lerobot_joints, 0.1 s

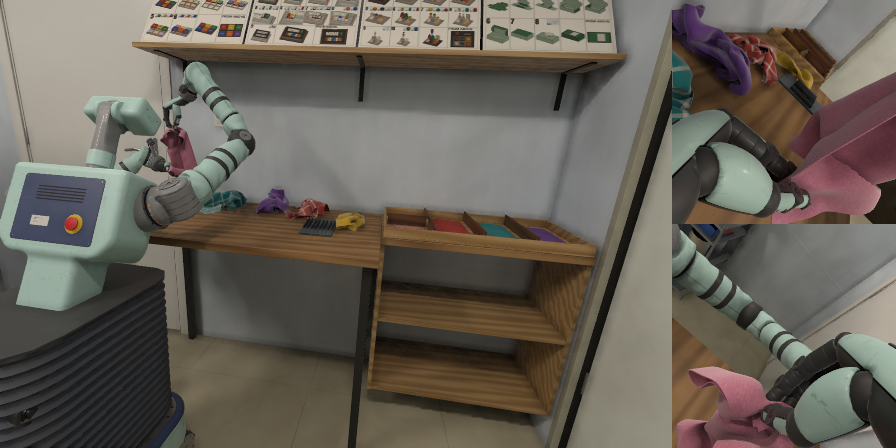R joints 136 48 -41 78 161 -123 38, 471 -18 1140, 0 0 -100, 6 100 0, 0, tips 14 36 103, 17 48 105, 3 48 104. L joints 84 48 -25 94 154 -89 79, 512 24 972, -81 -57 -15, -59 75 29, 0, tips 12 -31 106, 18 -40 105, 4 -39 106. Torso joints 56. Base. Camera -648 -791 1158, 95 14 -27, 16 -99 6
{"right_j1.pos": 136.3, "right_j2.pos": 47.8, "right_j3.pos": -40.9, "right_j4.pos": 78.2, "right_j5.pos": 160.8, "right_j6.pos": -122.7, "right_j7.pos": 37.8, "right_grip.pos": 0, "right_thumb_x.pos": 13.7, "right_thumb_y.pos": 36.1, "right_thumb_z.pos": 102.6, "right_index_x.pos": 17.4, "right_index_y.pos": 48.4, "right_index_z.pos": 104.6, "right_middle_x.pos": 3.3, "right_middle_y.pos": 48.4, "right_middle_z.pos": 104.3, "left_j1.pos": 83.9, "left_j2.pos": 47.5, "left_j3.pos": -24.8, "left_j4.pos": 94.2, "left_j5.pos": 153.8, "left_j6.pos": -88.9, "left_j7.pos": 78.5, "left_grip.pos": 0, "left_thumb_x.pos": 11.9, "left_thumb_y.pos": -31.3, "left_thumb_z.pos": 105.7, "left_index_x.pos": 17.6, "left_index_y.pos": -40.0, "left_index_z.pos": 104.8, "left_middle_x.pos": 4.4, "left_middle_y.pos": -39.5, "left_middle_z.pos": 106.0, "t1.pos": 55.9, "forward.pos": 0.0, "left.pos": 0.0, "turn_left.pos": 0.0}

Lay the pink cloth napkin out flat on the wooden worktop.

{"right_j1.pos": 135.9, "right_j2.pos": 48.8, "right_j3.pos": -41.1, "right_j4.pos": 79.9, "right_j5.pos": 159.8, "right_j6.pos": -121.7, "right_j7.pos": 39.1, "right_grip.pos": 0, "right_thumb_x.pos": 14.5, "right_thumb_y.pos": 50.0, "right_thumb_z.pos": 96.4, "right_index_x.pos": 16.8, "right_index_y.pos": 36.6, "right_index_z.pos": 99.7, "right_middle_x.pos": 3.6, "right_middle_y.pos": 43.6, "right_middle_z.pos": 102.2, "left_j1.pos": 86.0, "left_j2.pos": 50.0, "left_j3.pos": -25.1, "left_j4.pos": 95.0, "left_j5.pos": 153.5, "left_j6.pos": -90.1, "left_j7.pos": 80.2, "left_grip.pos": 0, "left_thumb_x.pos": 15.4, "left_thumb_y.pos": -56.5, "left_thumb_z.pos": 95.2, "left_index_x.pos": 15.3, "left_index_y.pos": -25.5, "left_index_z.pos": 97.6, "left_middle_x.pos": 4.1, "left_middle_y.pos": -30.6, "left_middle_z.pos": 101.3, "t1.pos": 55.9, "forward.pos": 0.0, "left.pos": 0.2, "turn_left.pos": 0.0}
